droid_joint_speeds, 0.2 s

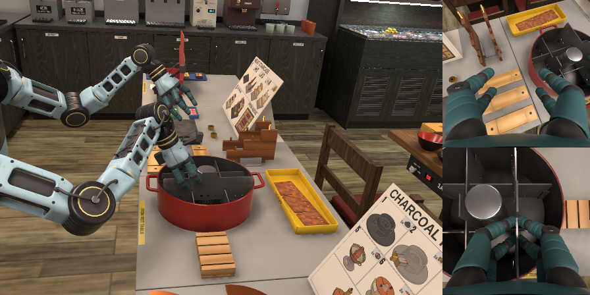R joints 57 13 -54 88 26 -101 148, 589 -68 107, 47 -11 -88, -17 -99 4, 0, tips 19 -5 130, 19 6 131, -19 6 130, -19 -5 130. L joints 49 22 -13 92 43 -93 82, 639 202 218, 58 -33 -75, -50 -87 0, 69, tips 19 43 131, 19 -43 131, -19 -43 131, -19 43 131. Torso joints 605. Base. Camera 328 -957 668, 32 84 -44, 94 -33 7

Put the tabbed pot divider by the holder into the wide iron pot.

[-0.12, 0.02, -0.06, -0.04, -0.08, 0.15, 0.03, 1.00, 0.000, 0.000, 0.000, 0.000, 0.000, 0.000, 0.000, 0.000, 0.000, 0.000, 0.000, 0.000, 0.00, 0.00, 0.00, 0.00, 0.00, 0.00, 0.00, 0.37, 0.000, 0.000, 0.000, 0.000, 0.000, 0.000, 0.000, 0.000, 0.000, 0.000, 0.000, 0.000, 0.001, 0.000, 0.000, 0.00]
